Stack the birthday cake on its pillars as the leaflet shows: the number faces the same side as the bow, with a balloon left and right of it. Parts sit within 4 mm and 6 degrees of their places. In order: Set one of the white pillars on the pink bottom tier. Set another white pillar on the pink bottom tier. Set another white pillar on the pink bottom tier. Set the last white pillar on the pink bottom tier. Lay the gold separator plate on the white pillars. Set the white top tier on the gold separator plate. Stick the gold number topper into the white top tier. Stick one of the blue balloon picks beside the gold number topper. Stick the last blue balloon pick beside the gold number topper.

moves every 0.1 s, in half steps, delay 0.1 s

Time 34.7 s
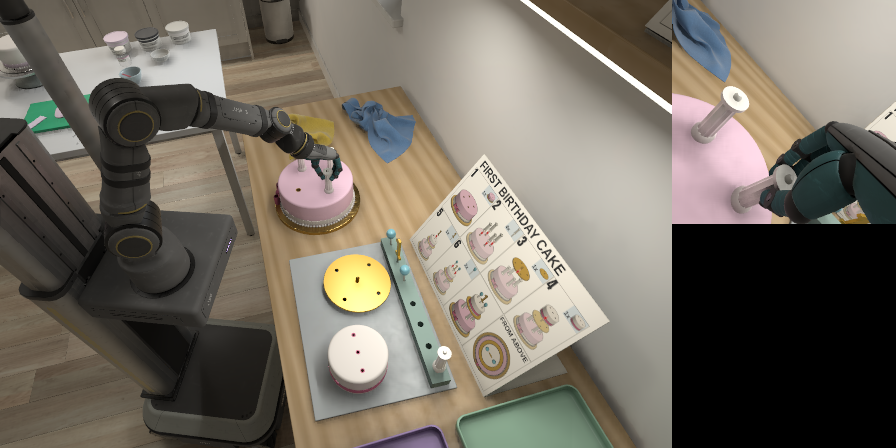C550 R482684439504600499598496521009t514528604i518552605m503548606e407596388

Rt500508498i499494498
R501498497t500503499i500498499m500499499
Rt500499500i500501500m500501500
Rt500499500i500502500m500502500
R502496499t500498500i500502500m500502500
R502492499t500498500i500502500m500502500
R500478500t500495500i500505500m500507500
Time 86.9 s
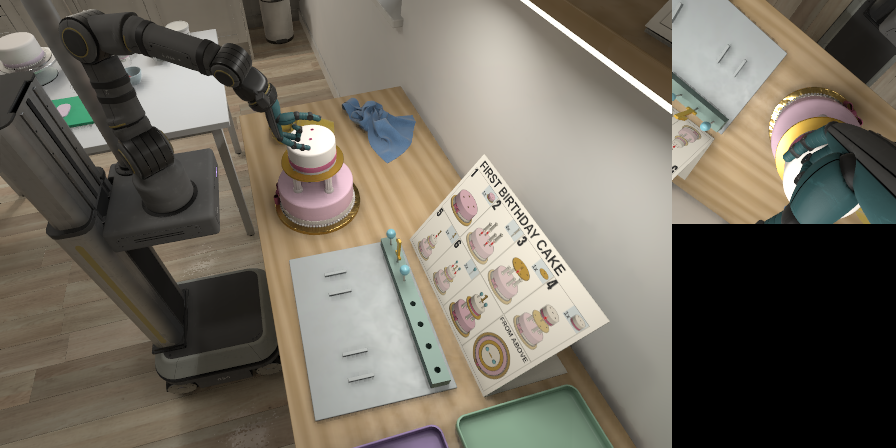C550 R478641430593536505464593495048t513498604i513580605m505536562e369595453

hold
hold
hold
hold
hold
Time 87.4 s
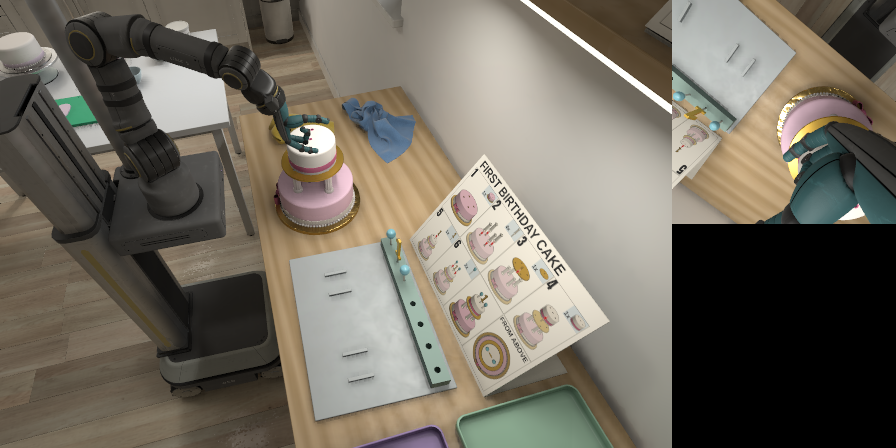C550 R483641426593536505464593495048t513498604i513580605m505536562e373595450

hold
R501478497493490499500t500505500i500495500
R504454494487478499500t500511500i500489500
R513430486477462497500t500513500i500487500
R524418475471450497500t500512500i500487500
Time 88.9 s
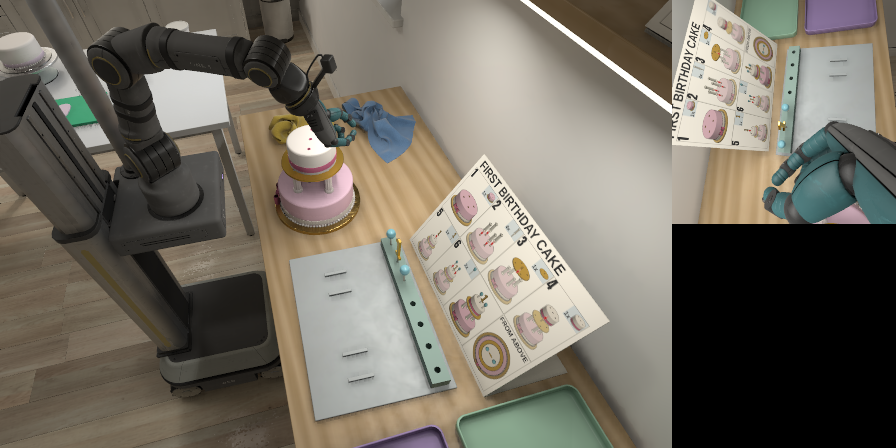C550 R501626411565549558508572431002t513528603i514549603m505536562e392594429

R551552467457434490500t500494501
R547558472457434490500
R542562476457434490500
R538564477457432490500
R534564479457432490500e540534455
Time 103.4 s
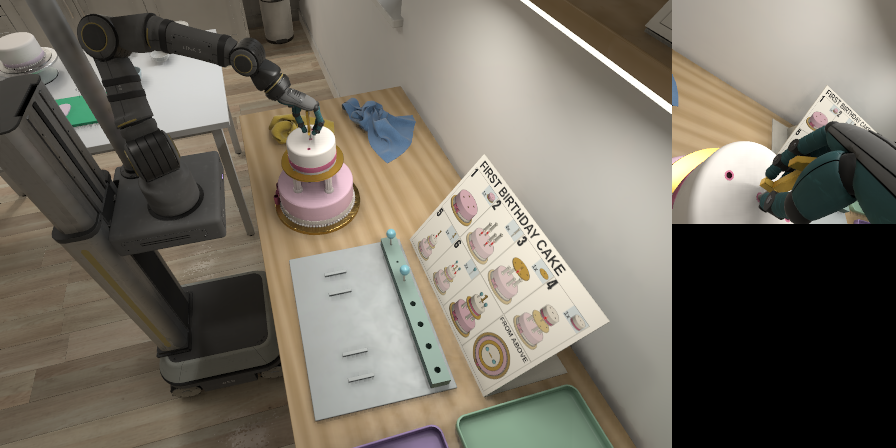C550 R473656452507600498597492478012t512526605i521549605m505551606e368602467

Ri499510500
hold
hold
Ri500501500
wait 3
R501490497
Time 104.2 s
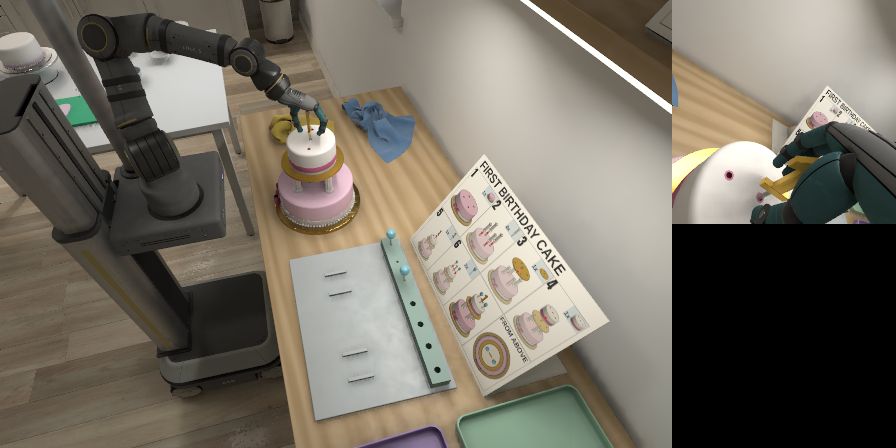C550 R473656452507600498597492478038t513514605i520565606m505564606e368602467

R501472497
R502452499
R502438499e498504505
R502432499
R502432499
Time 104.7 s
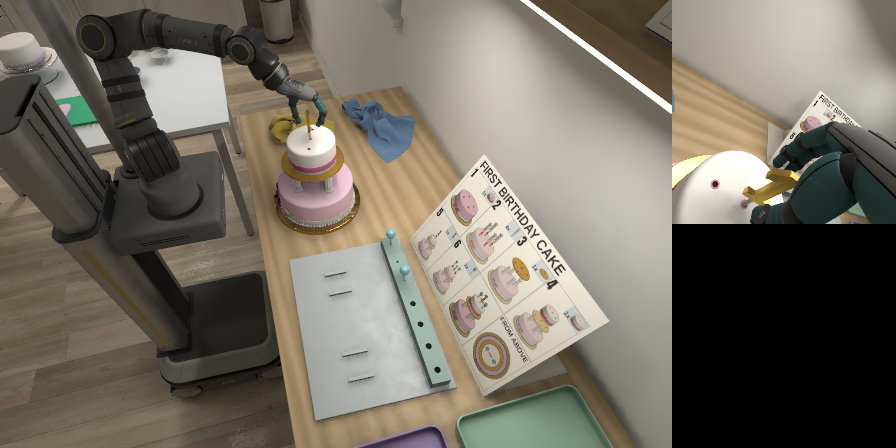C550 R473648452507600498597492478038t513514605i520565606m505564606e368602467

R505438487
R511446469
R521460441
R536478411
R553500395501498502500
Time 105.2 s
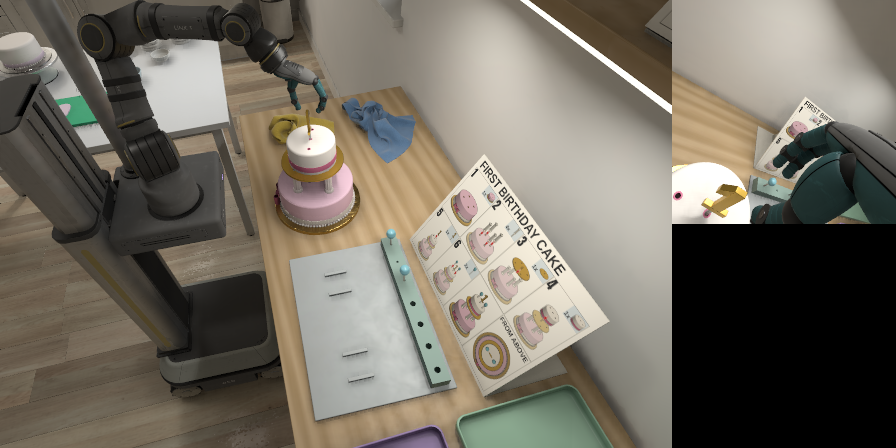C550 R474637448507600498597492478038t513514605i520565606m505564606e370600464

R572524393
R581540409501498502500
R578550432501498502500
R568550451501498502500
R567550463
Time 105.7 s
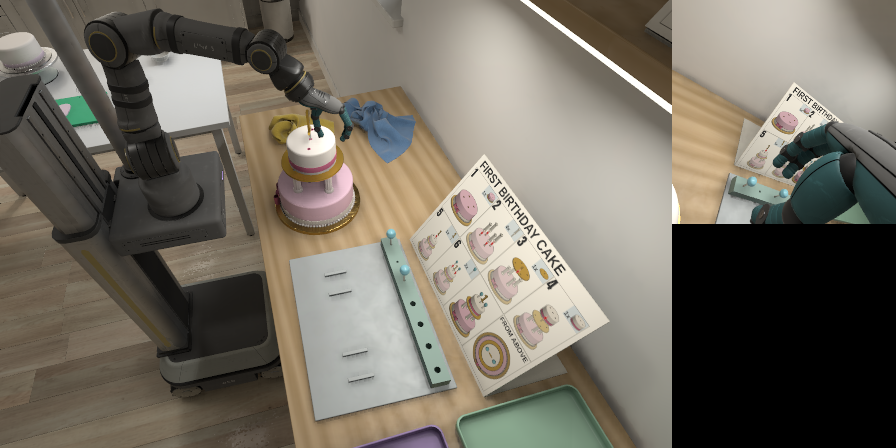C550 R487642428505600498598495479038t513514605i520565606m505564606e384594447

R574562464502498499500
R584580462504498498500
R586600462503498501500
R582612463501498502500
R574616460501498502500
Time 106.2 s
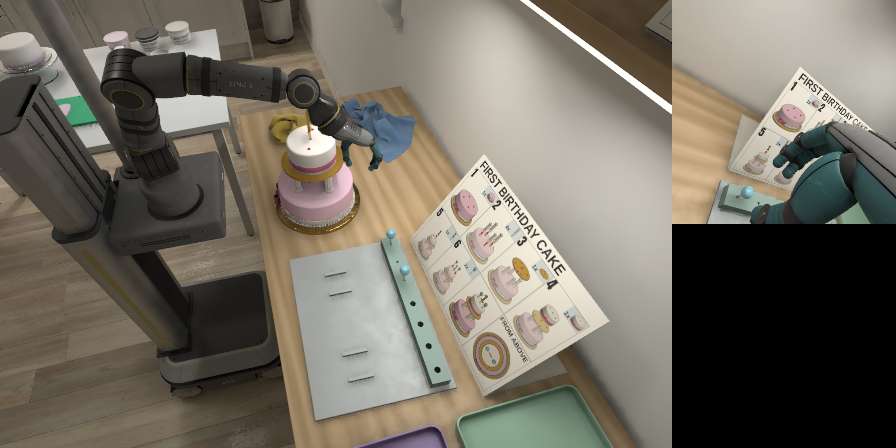C550 R504658418503600501598497480038t513514605i520565606m505564606e399598417

R568616456501498502500
R562614452501498502500
R554610453
R544600455500498500500
R533584464500498500500
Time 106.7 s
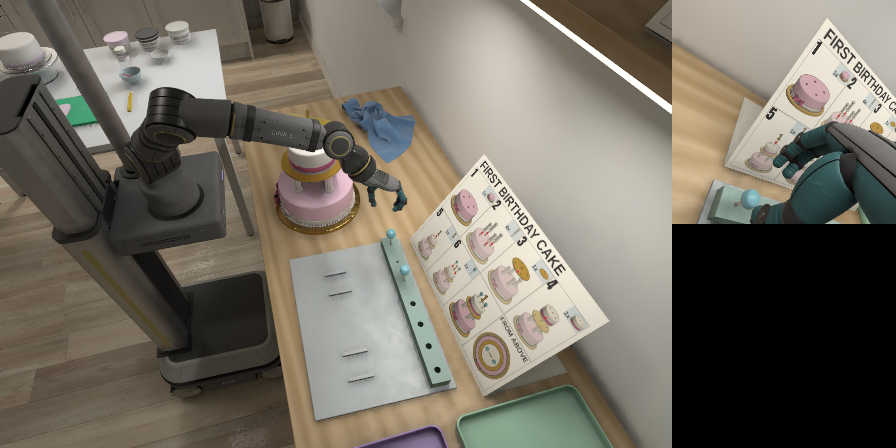C550 R517682408501600501598499481038t513514605i520565606m505564606e416612407

R521564474e528540479
R513544486
R505524491
hold
hold
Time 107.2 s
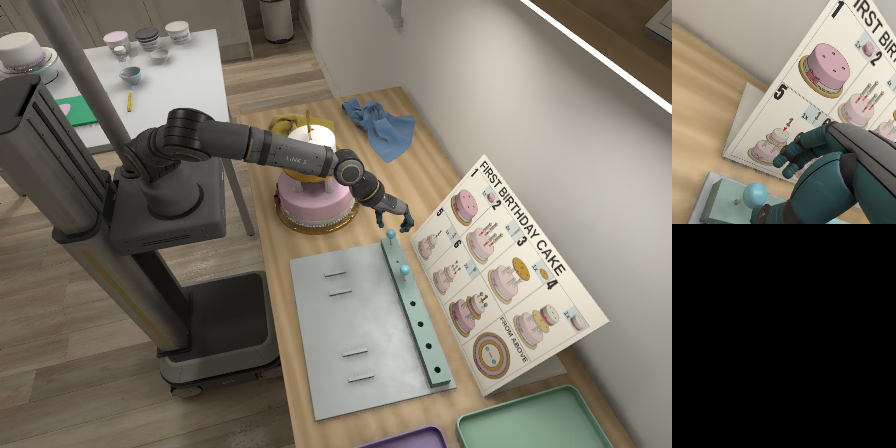C550 R521694403501600502598500482038t513514605i520565606m505564606e423620403

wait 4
R498498501
hold
hold
hold
R501516502
R501532502
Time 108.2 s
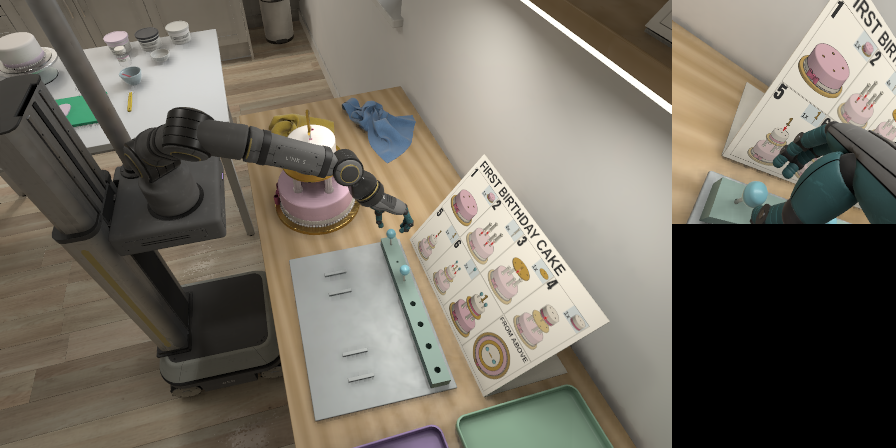C550 R521694403501600502598499482038t513514605i520565606m505564606e422620403

R501540502
R501538502
R500524500
R500512500
hold
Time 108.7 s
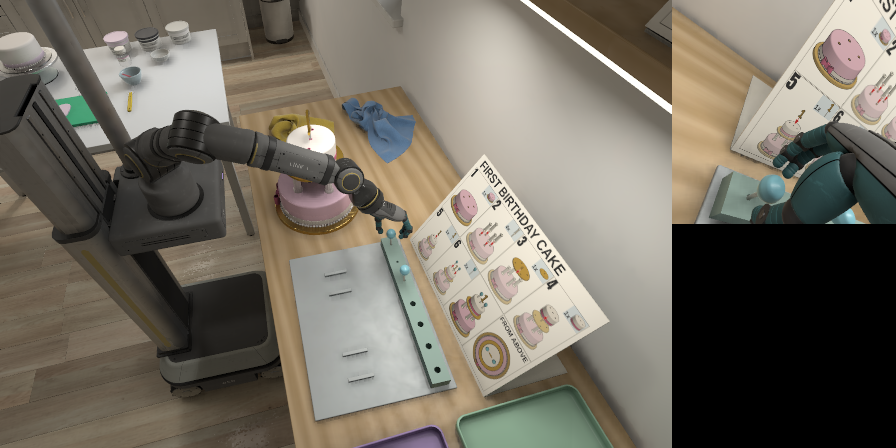C550 R521700403501600502598499482038t513514605i520565606m505564606e424622403

hold
hold
R500502500t500504500i500497500m500497500
Rt500506500i500494500m500494500
Rt500506500
R500502500t500506500i500494500m500494500
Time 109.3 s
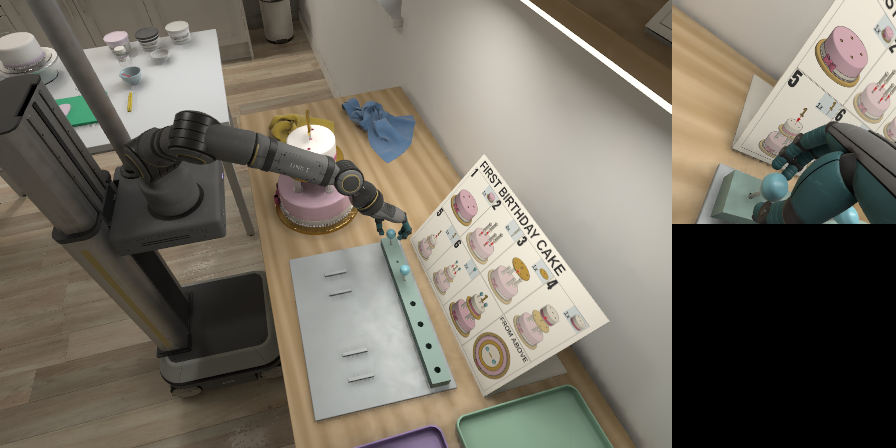C550 R521701403501600502598499482030t513518605i520561606m505560606e424622403

Rt500506500i500494500m500494500
Rt500505500i500494500m500494500
Rt500505500i500494500m500494500
R500496500t500502499i500497499m500499499
R501482502t500507498i499497499m500498499
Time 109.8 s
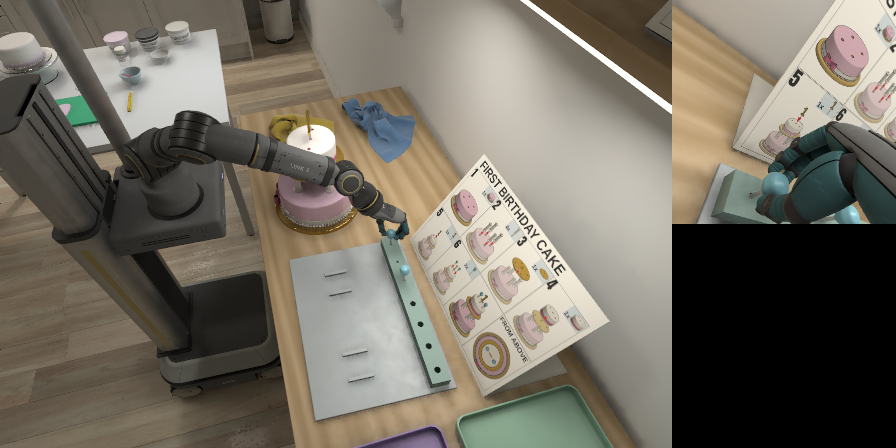C550 R521701403501600502598499482018t513523605i521554606m505553606e425622403

R499464503t500512496i499496498m500496497
R499450503t501514496i499494499m500494498
R497444503i499494498
R488442514m500494498
R481436527
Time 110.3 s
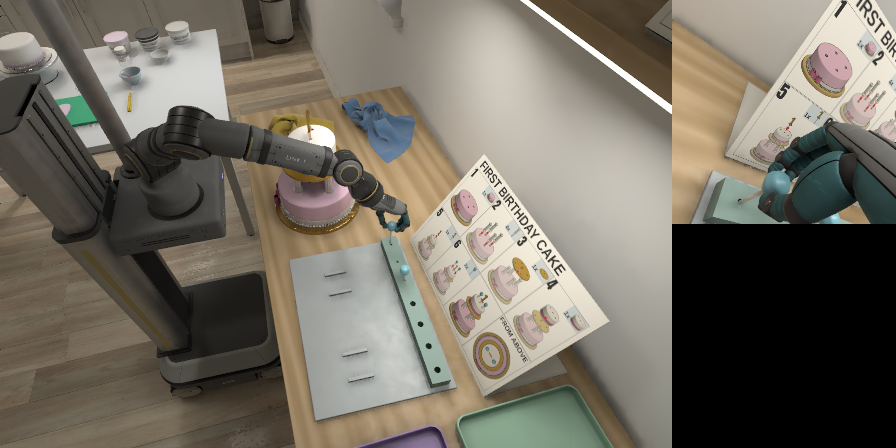C550 R521693404501600502598499482016t513525604i520553605m505553605e423619403

R468422548
R463408566500498500500e455446528
R461400582501494502500e452448531
R464398589501492502500e457456531
R468398594502488504500
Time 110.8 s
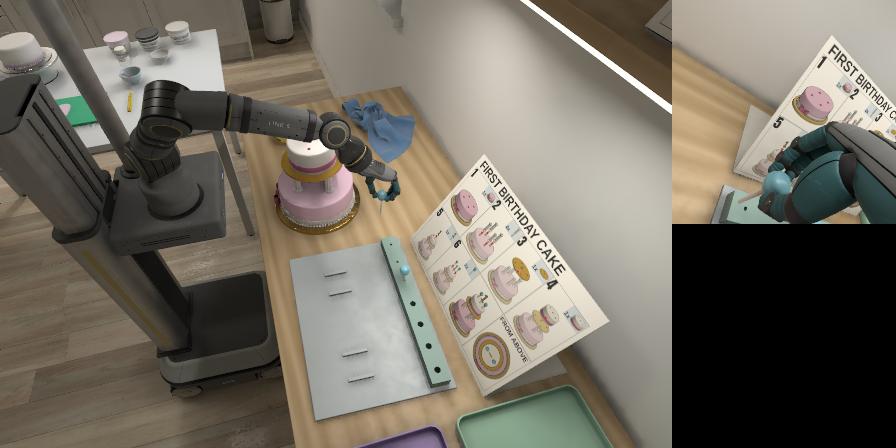C550 R515678414501600501599499483016t513525604i520553605m505553605e415609408

R469398596502488504500
R469400596502486504500
R468402598502484504500
R461408599502484504500
R453412598502484504500
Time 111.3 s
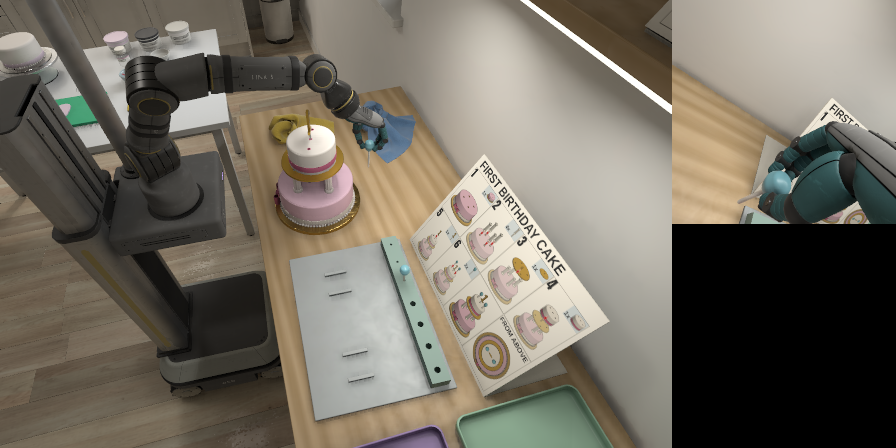C550 R507654436499600502600501493015t513525604i520553605m505553605e408602416

R437420592502484504500e455472532
R423432585503486503500e439470536
R424456562502488504500
R433476541501492502500
R444500528500494504500e433478589
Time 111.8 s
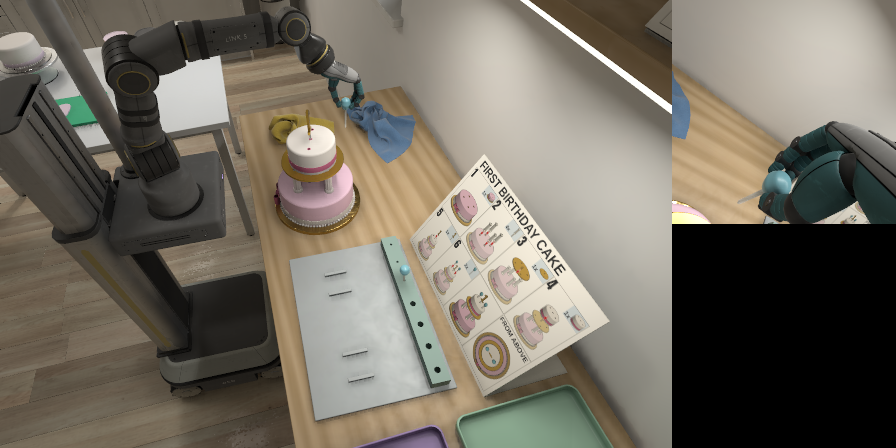C550 R494640454498600503600502504015t513525604i520553605m505553605e398596424

R448502522500496504500e428486617
R448498520501496502500e429496624
R435496517
R427504511
R436516508
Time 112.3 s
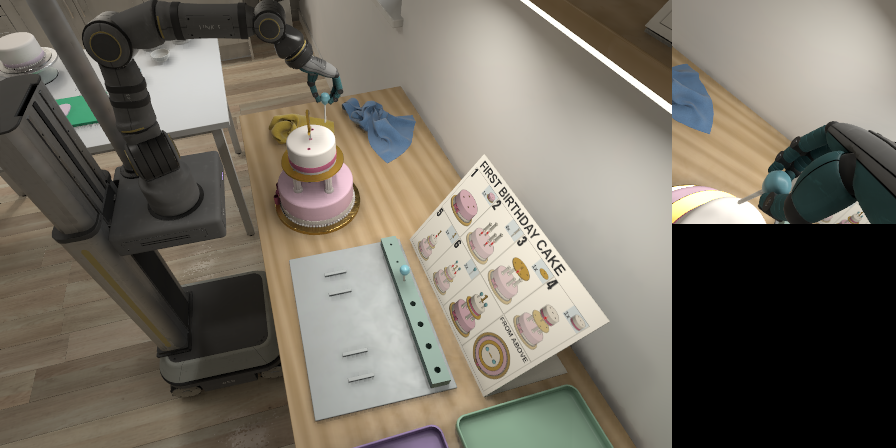C550 R481640459496600503600504507015t513525604i520553605m505553605e383593446

R453518502
R476516499
hold
hold
hold
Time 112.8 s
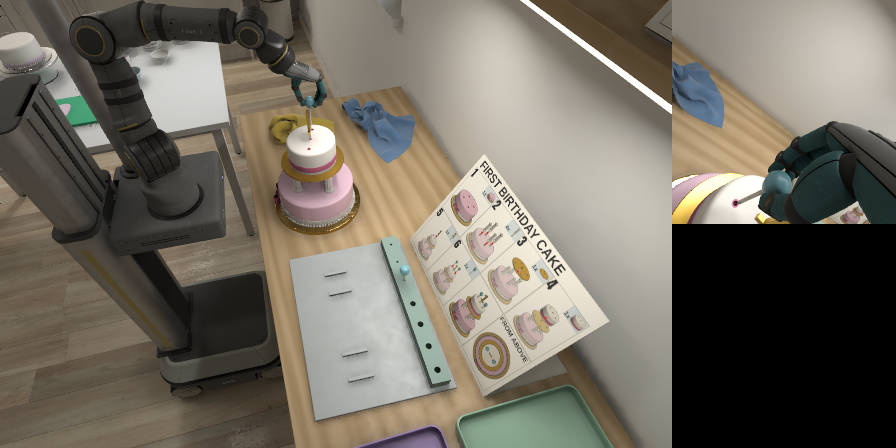C550 R473643460497600503600503507015t513525604i520553605m505553605e373596454

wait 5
R501502497
R501506497504498500500
R500510496508498503500
R500512496508500503500
R502514495505500502500t502511497m500494497
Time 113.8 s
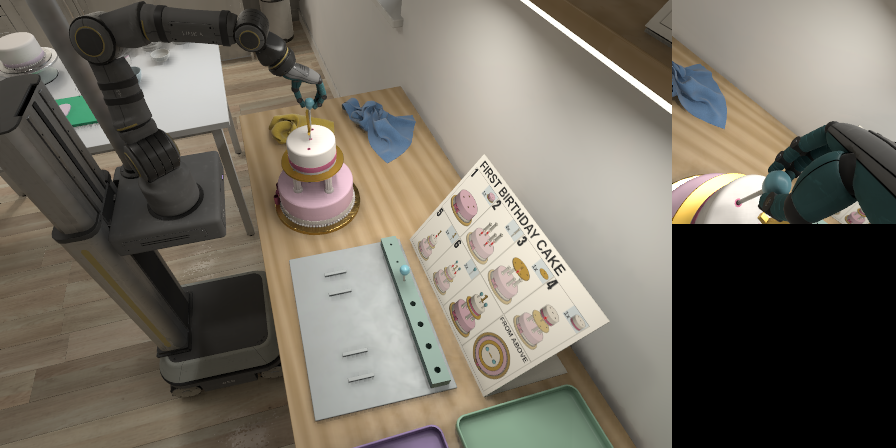C550 R473644460496600506600504508015t513525604i520553605m505553605e373595454

R501514497504500500500
R502514499
R502512499
R502500499
R502496499
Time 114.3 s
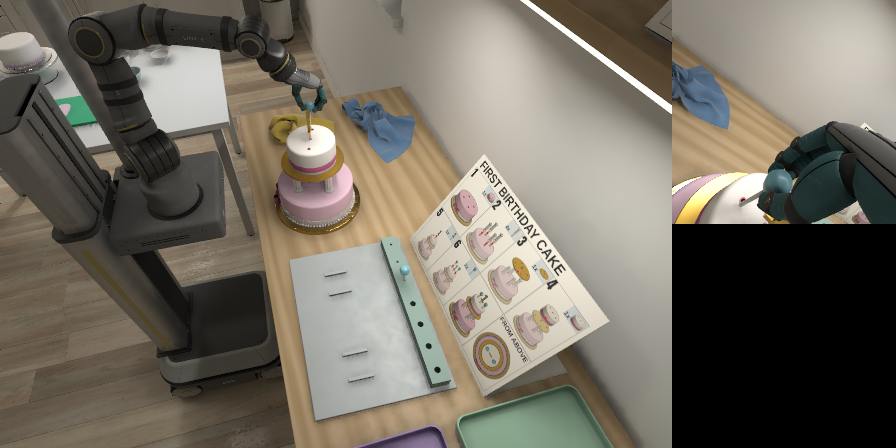C550 R473647460495600508600504508013t514526604i520552605m505551604e373595453

hold
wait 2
R501500497
R501498497
R501492497
R500486496499502503500
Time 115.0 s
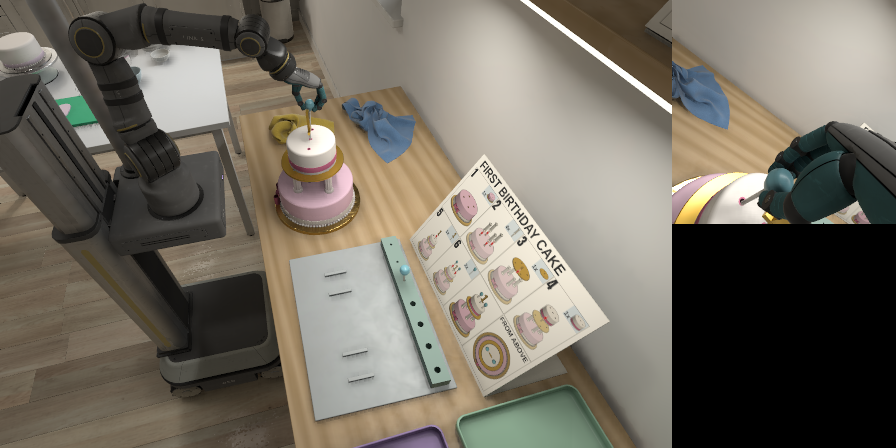C550 R473646460495600508600504508013t514526604i520552605m505551604e373595452

R500486496
Rt499510497i499494499m500497500
R502496499500500500500
hold
Rm500495498
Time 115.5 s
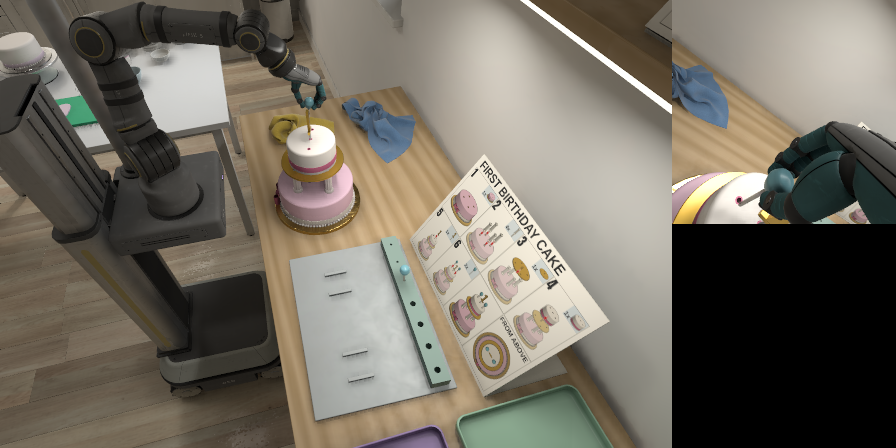C550 R473644459494600508600505507013t513527604i520552605m505552605e373595453

hold
R502502499501500497500
R500504500500500494500
R500508500500500489500
R500508500499500487500
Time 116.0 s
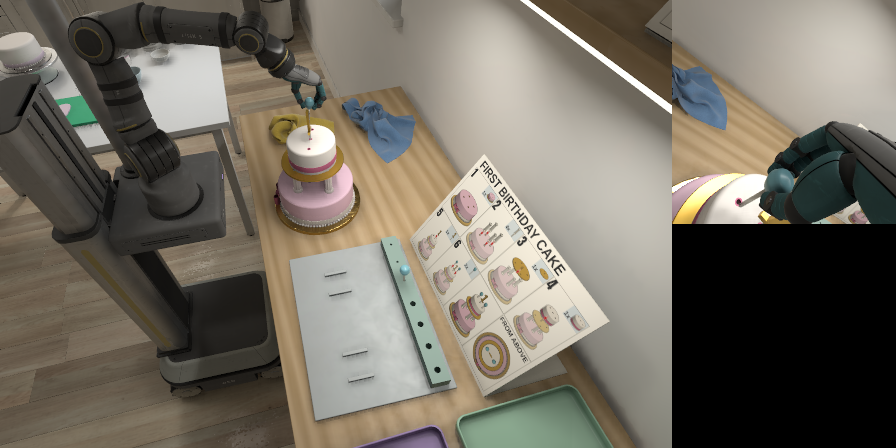C550 R473644459496600508600504507013t513527604i520552605m506552605e373595453

R500510500499500487500
R502510499499500487500
R502510499
R502512499
R502512499
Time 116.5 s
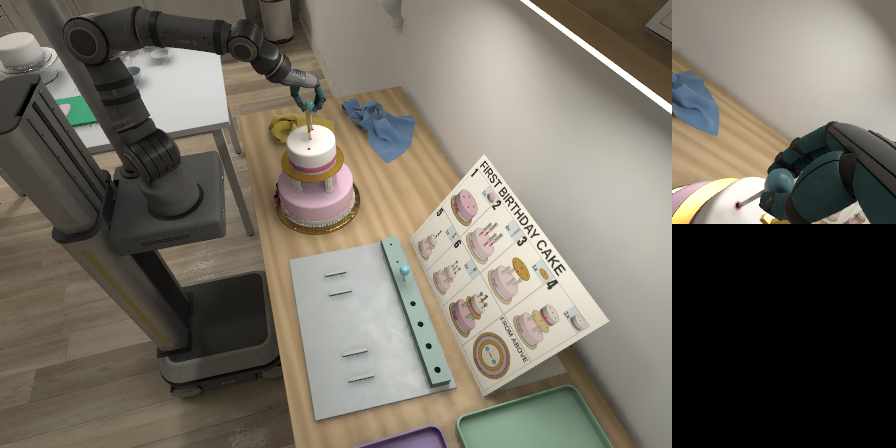C550 R473646459505600507600495507013t513527604i520552605m506552605e369596455

R502514499
R502514499t502510497
R500514500
R500514500
R499514498
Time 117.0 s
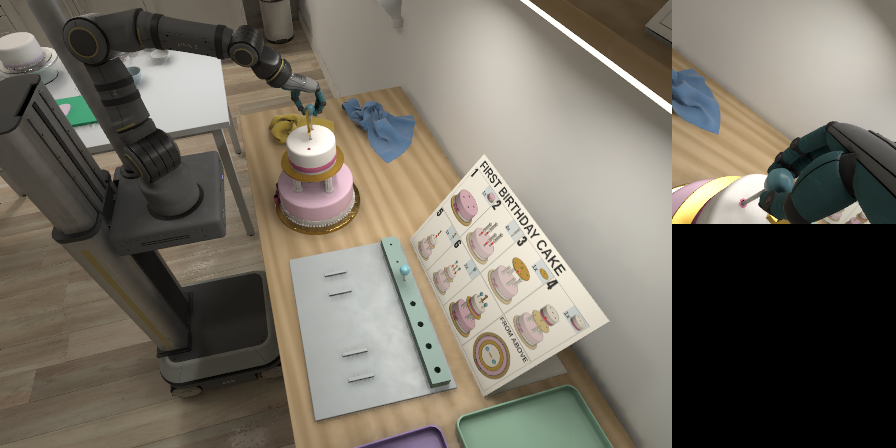C550 R473649459505600507600494507013t514527604i520552605m506552605e369596454

R501512497499500498500
R501512497
R500512500498500496500
R498514501498500494500
R498514501496500495500
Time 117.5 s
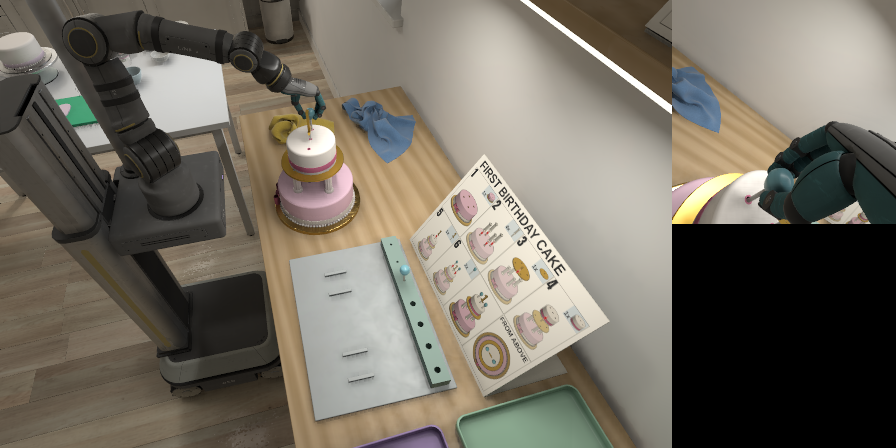C550 R473652460506600506599493507013t514527604i520552605m506552605e368596454

R498512501496500495500
R498510501496500495500
R500506500498500496500
hold
hold
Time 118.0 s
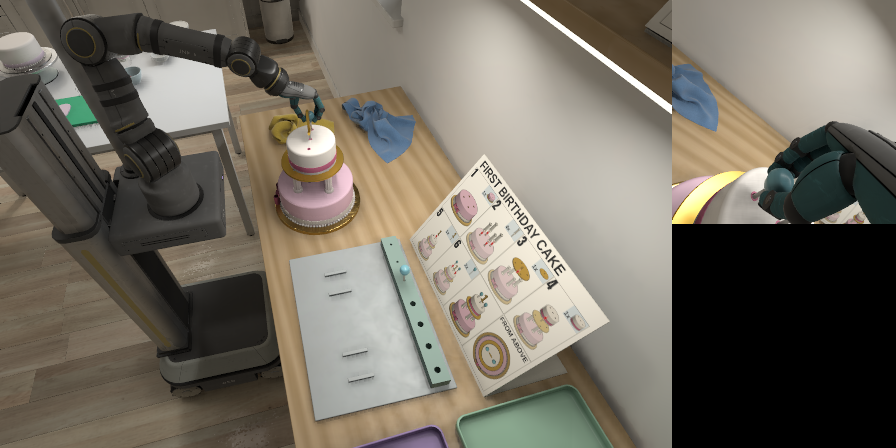C550 R472654460510599504599490507013t514527604i520552605m506552605e367597455

hold
Rt500505499i499497499m500498499
Rt499500500i500499500m500499500
Rt500499500i500501500m500501500
Rt500499500i500502500m500502500
Rt500498500i500503500m500503500
Rt500497500i500503500m500503500
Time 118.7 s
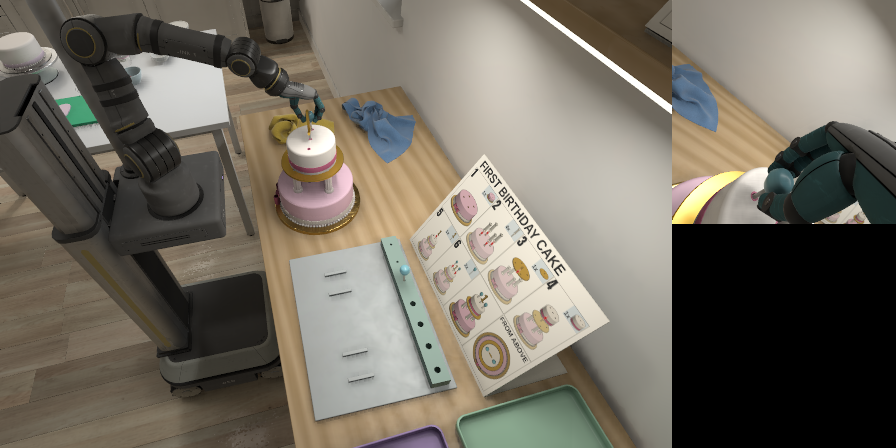C550 R472654460510599504599490507016t514525604i520554606m506553605e367597455

Rt500492500i500509500m500509500
Rt500491500i500509500m500510500
hold
Rt499496500
hold
